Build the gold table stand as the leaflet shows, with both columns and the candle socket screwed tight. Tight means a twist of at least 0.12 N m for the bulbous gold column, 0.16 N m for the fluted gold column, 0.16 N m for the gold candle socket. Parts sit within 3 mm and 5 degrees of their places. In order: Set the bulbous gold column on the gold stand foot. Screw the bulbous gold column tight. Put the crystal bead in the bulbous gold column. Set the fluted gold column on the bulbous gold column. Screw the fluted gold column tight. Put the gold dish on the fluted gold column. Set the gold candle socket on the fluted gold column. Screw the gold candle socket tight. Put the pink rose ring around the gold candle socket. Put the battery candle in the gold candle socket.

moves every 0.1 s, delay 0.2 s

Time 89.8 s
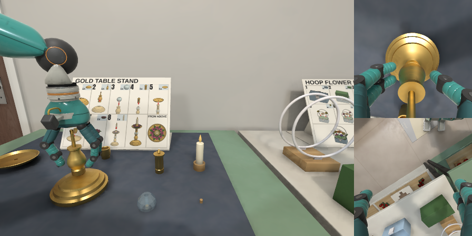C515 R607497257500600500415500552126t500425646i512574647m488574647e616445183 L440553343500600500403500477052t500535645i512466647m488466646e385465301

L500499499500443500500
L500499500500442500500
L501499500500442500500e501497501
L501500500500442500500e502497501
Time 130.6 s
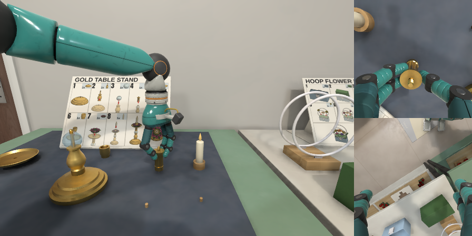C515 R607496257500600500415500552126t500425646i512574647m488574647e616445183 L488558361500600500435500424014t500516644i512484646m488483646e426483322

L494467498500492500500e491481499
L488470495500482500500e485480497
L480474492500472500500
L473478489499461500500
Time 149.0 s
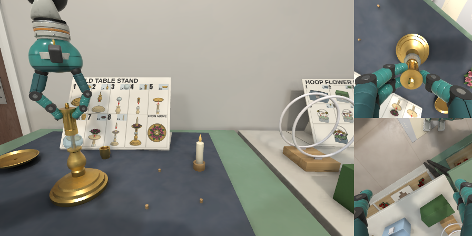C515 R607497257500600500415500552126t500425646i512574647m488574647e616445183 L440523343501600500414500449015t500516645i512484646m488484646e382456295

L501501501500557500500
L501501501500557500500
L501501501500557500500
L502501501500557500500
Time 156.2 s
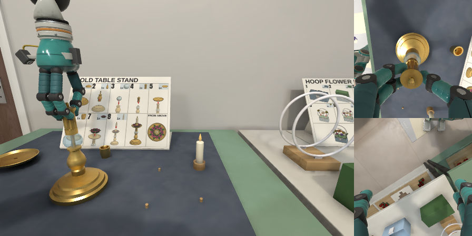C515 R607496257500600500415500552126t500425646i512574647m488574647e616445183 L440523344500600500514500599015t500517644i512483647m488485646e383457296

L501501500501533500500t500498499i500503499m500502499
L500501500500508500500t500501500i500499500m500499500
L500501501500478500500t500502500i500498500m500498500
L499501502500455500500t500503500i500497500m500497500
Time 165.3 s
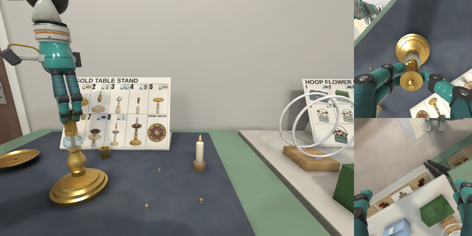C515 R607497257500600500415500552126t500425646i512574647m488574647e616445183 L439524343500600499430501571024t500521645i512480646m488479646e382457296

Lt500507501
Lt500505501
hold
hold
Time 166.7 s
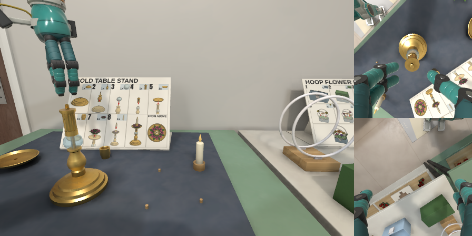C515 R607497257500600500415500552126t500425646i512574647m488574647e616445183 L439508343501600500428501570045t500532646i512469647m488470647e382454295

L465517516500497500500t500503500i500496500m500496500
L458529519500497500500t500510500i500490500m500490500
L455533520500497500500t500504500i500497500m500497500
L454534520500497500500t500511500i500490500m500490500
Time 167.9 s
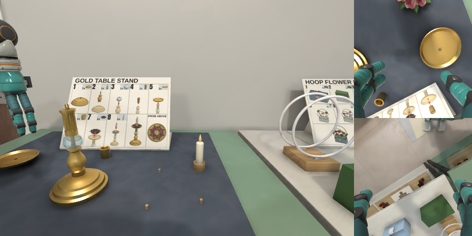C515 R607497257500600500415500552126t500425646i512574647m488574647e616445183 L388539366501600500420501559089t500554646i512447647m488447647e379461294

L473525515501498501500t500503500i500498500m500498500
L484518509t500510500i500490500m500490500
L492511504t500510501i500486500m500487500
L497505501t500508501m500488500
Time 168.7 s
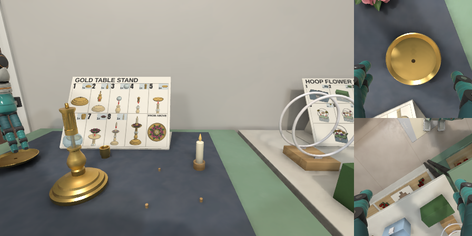C515 R607496257500600500415500552126t500425646i512574647m488574647e616445183 L372553373500600500418500557126t500572647i512426647m488426647e386474303

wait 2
L500501501
hold
L500501500
hold
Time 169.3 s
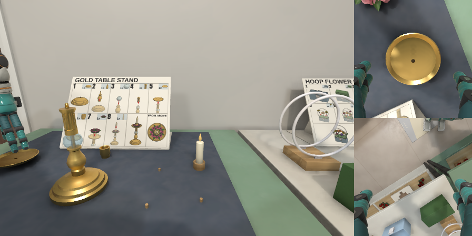C515 R607496257500600500415500552126t500425646i512574647m488574647e616445183 L372553373500600500418500557126t500575645i512426647m488426647e386474303

hold
L499507499
L498514498
L499523498
L499528499
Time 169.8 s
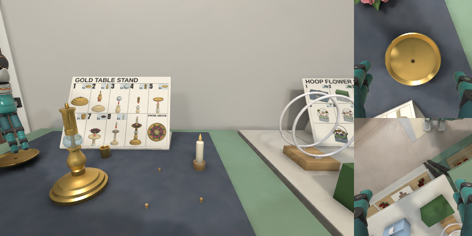C515 R607496257500600500415500552126t500425646i512574647m488574647e616445183 L372554373500600500418500557126t500575645i512426647m488426647e386475303

L499523499
L500513499t500495500i500504500m500504500
Li500511500m500510500
L500501500500501500500t500491500i500511500m500511500
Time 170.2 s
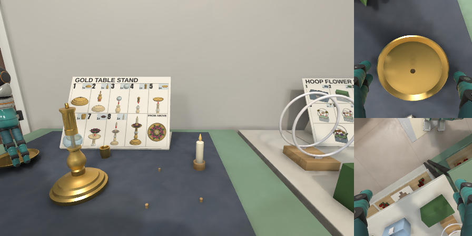C515 R607496257500600500415500552126t500425646i512574647m488574647e616445183 L372565372500600500418500557126t500575645i512426647m488426647e387480304

Lt500491500
L500500500500499500500t500495502i500500501m500501501
Lt500489503i500506502m500507502
Lt500481504i500514504m500515504
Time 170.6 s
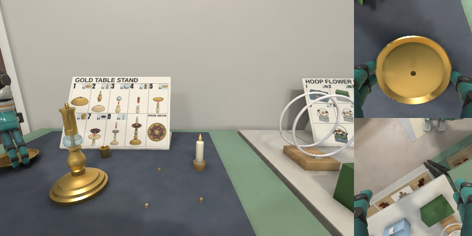C515 R607496257500600500415500552126t500425646i512574647m488574647e616445183 L371566372500600500418500557114t500568646i512437647m488436647e387481304

Lt500481503i500515503m500516503
Lt500479502i500517502m500517502
L500500500
L500496500
L500490500i500515502
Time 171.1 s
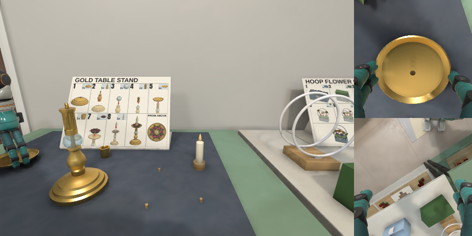C515 R607496257500600500415500552126t500425646i512574647m488574647e616445183 L372565372500600500417500556110t500565647i512438648m488437648e387481304

L500480500
L502471499
L509465496500498500500
L518463494500496500500
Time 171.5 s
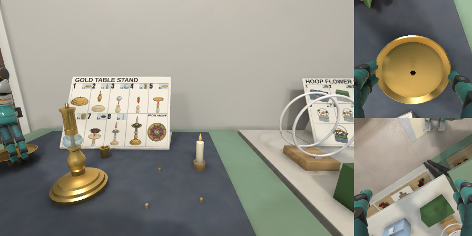C515 R607496257500600500415500552126t500425646i512574647m488574647e616445183 L372560372500600500417500556110t500565646i512438648m488437648e386478303

L529462491500494500500
L538462489500493499500
L542461487499492499500
L542460485499491500500
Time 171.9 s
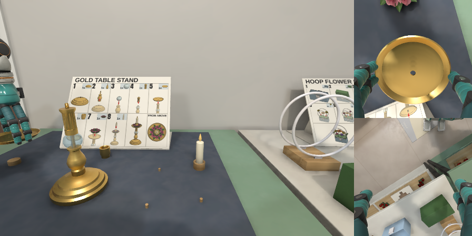C515 R607496257500600500415500552126t500425646i512574647m488574647e616445183 L379546370500600501414500552110t500565646i512438648m488437648e382466298

L542461486500491500500
L543461486500492499500
L544462487499492499500
L545462488499491499500
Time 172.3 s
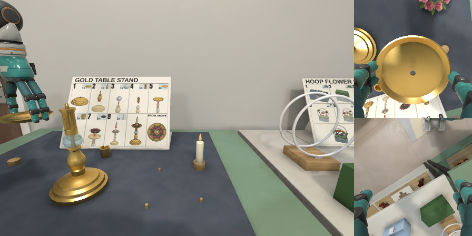C515 R607496257500600500415500552126t500425646i512574647m488574647e616445183 L399527363500600501408499539110t500565646i512438648m488437648e379457292

L540468489499492500500
L533475491499494500500e506495506
L522488494499496499500
L513496497500497499500
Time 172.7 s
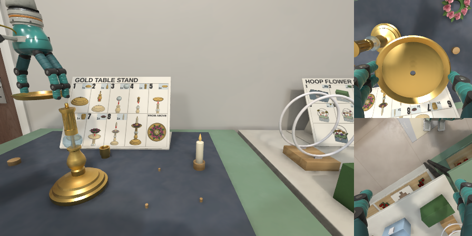C515 R607497257500600500415500552126t500425646i512574647m488574647e616445183 L417512358500600500404500528110t500565646i512438648m488437648e380455292

L505507498
L502504500
L500502500
hold
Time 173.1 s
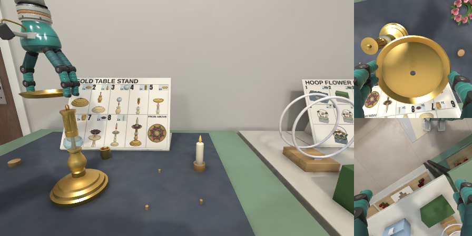C515 R607498257500600500415500552126t500425646i512574647m488574647e616445183 L422512357500600500403500525110t500565646i512438648m488437648e382455294

L500500500
hold
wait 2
L505500496
L511500492
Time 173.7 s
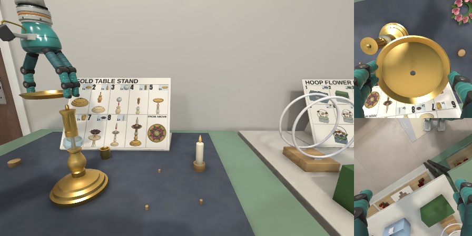C515 R607497257500600500415500552126t500425646i512574647m488574647e616445183 L422513357501600500403501525110t500565646i512438648m488437648e381455294

L517500487
L522501483
L525501480
L525501480500500500500
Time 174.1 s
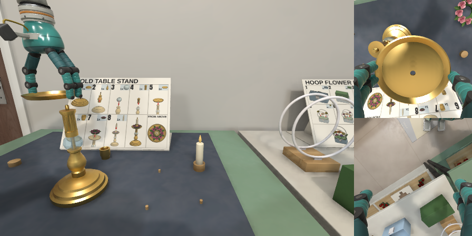C515 R607497257500600500415500552126t500425646i512574647m488574647e616445183 L426513354501600500403500525110t500565646i512438648m488437648e381455294

L523502482
L519503485
L512504490
L506506496
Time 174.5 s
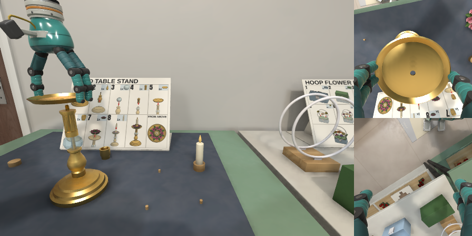C515 R607497257500600500415500552126t500425646i512574647m488574647e616445183 L437514346500600501403500525110t500565646i512438648m488437648e382455294

L502506499
L500504500
L500503500
hold
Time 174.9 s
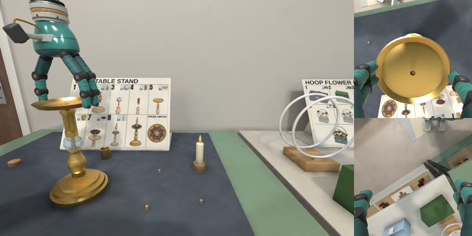C515 R607497257500600500415500552126t500425646i512574647m488574647e616445183 L440516343500600501403500525110t500565646i512438648m488438648e382456295

hold
L500499500
hold
L500500500
L500502500
L500504499
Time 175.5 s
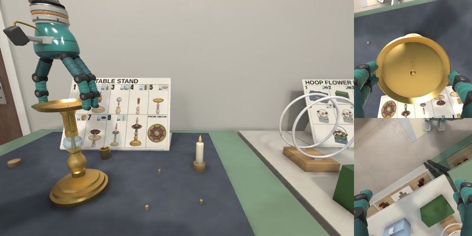C515 R607497257500600500415500552126t500425646i512574647m488574647e616445183 L440517343500600500403500525110t500565646i512438648m488438648e382456295

L500505499t500480502i500513501m500515502
L500504500t500482502i500512501m500514502
L501503500t500487502i500508501m500510502
Lt500496501i500503501m500503501
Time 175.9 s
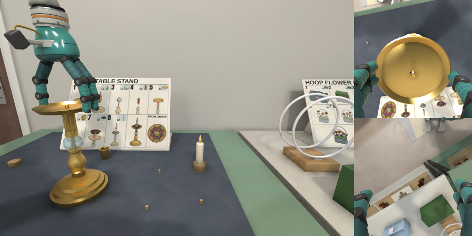C515 R607497257500600500415500552126t500425646i512574647m488574647e616445183 L440518343501600500403500525110t500565646i512438648m488438648e382456295

Lt500501500i500499500m500499500
Lt500502500i500498500m500498500
Lt500502500i500497500m500497500
Lt500502501i500496501m500497501
Li500499501m500498501
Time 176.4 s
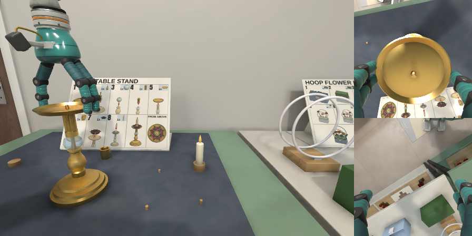C515 R607497257500600500415500552126t500425646i512574647m488574647e616445183 L440519343500600500403500525114t500568646i512437647m488436648e382456295

Lt500502500i500500501m500499500
Lt500504499i500496499m500496499
Lt500504499i500494499m500494499
Li500494499
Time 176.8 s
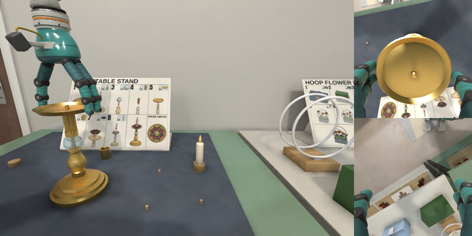C515 R607498257500600500415500552126t500425646i512574647m488574647e616445183 L440519343500600500403500525120t500571646i512434648m488433648e382456295

Li500496499m500497499
hold
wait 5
L500496499
L500490499
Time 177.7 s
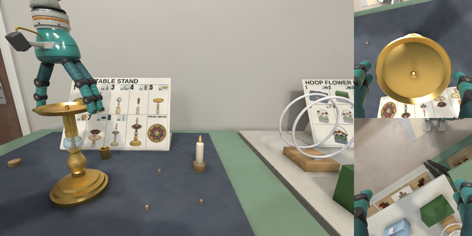C515 R607497257500600500415500552126t500425646i512574647m488574647e616445183 L440519343500600500403500525126t500575645i512426647m488426646e382456295

L500480500
L500472502500499500500t500497500i500503500m500503500
L499473508500493501500t500495502i500503501m500503501
L500479515500484501500t500497500i500503500m500503500
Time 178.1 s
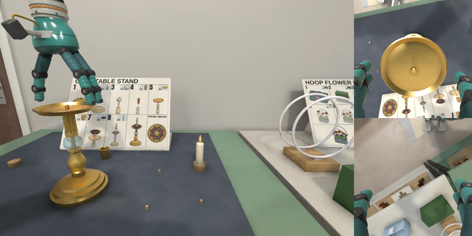C515 R607497257500600500415500552126t500425646i512574647m488574647e616445183 L440513343501600500403500525126t500574645i512427647m488427647e382455295

L500492527500472500500t500496500i500504500m500505500
L501504538500461500500t500493499i500507499m500508499
L501513546500453500500t500490500i500510500m500511500e524509523
L501516548500450500500t500491500i500511500m500511500
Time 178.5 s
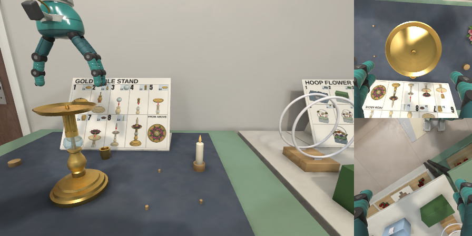C515 R607498257500600500415500552126t500425646i512574647m488574647e616445183 L440506352500600500400500494119t500569646i512432647m488433647e386456298

L500516548501449500500t500493500i500511500m500512500
L499518547501449500500t500494500i500511500m500511500
L500521541501449500500t500494500i500511500m500511500
L500526534501448501500t500494500i500511500m500512500
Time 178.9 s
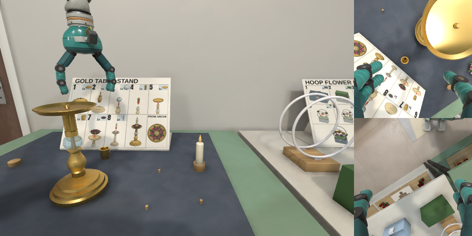C515 R607497257500600500415500552126t500425646i512574647m488574647e616445183 L440512369500600499424500435097t500559646i512444647m488445647e397460309

L499534520501449501500t500493500i500511500m500512500e515513509
L499540508501449500500t500492500i500509500m500505500e502513503
L498542500501449500500t500491500i500505500m500504500e495514500
L499541497501448500500t500491500i500503500e495514499
